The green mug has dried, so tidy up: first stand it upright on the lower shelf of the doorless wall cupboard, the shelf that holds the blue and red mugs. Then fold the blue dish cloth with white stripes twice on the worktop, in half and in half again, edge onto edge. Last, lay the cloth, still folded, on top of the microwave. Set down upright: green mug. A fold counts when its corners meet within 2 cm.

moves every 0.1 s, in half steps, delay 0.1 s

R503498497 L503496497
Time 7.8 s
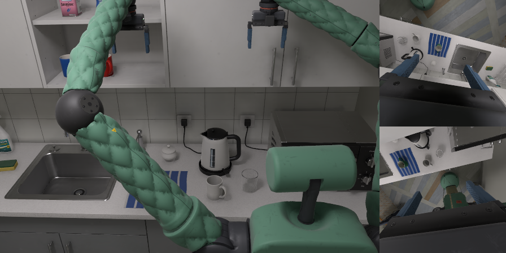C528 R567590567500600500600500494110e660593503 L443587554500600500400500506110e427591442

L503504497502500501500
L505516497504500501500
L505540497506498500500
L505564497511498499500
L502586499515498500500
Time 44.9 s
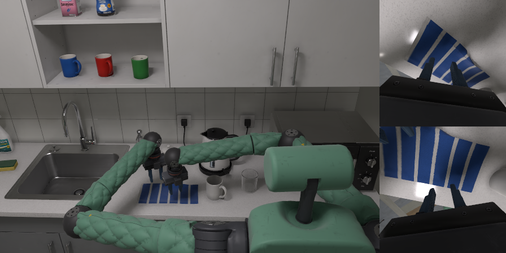C528 R475760567498599514591496541037e602686552 L448760590502600493591501542040e390722482

R541492489497462495500 L470490474504462501500
R538496491497462495500 L470492474504462501500
R534498491497462495503 L473498473504462501500
R530504492495462494500 L475502472504462501500
R526506495497462495500 L478506468504460501503
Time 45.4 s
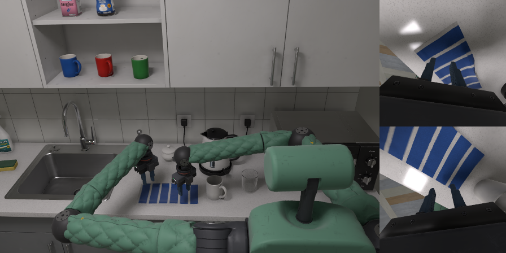C528 R485759565497599511571495570037e612686554 L440759584503600496571501570036e385717472

R522510496497462497495e506514502 L484510470502462501500
R522514496497462497500 L483512468502462501500
R521514498497462495500 L485512468504462501496
R521514498497462495505 L483512468504462501500
R521514498497462497500 L483514468504462501500
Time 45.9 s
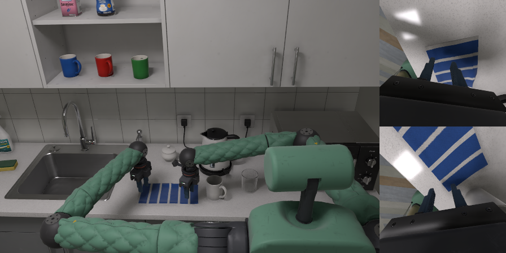C528 R490762564498600507542495590040e617688555 L434762576502600500542499591039e380710461

R521514498497462497500 L483514466504462501500
R521512498497464497500 L487512469501464502500
R519510499499468496500e494512500 L485508473502468501500
R513508500499478498500e492506500 L491506481502476501500
R507502498498486499500e492510500 L494502486502486501500
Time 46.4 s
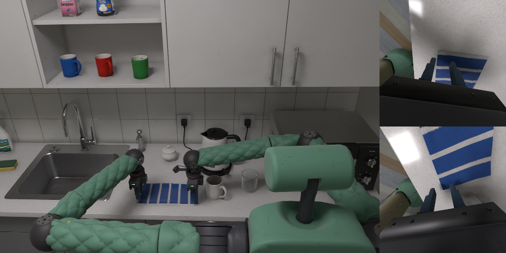C528 R495766564499600504511496599035e621691555 L430766569501600503511497599035e378703451

R505500497500494500500 L500500492500494500500
L501498496500498500500
hold
R503496497500500500500
R503498497 L501498496
R502506499 L501506496
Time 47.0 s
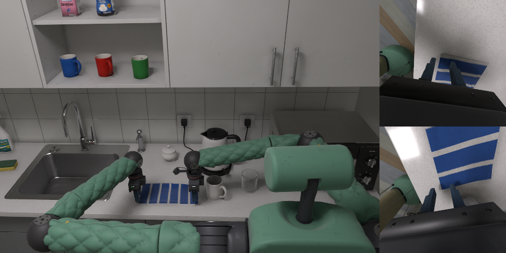C528 R496767564500600504504497600035e622691555 L429767567500600504504496600035e377701449

R502518499 L501516498
R502530499501500498500 L502528499
R502536499 L502534499
R502530499 L501528498
R503520497 L501518498499500502500
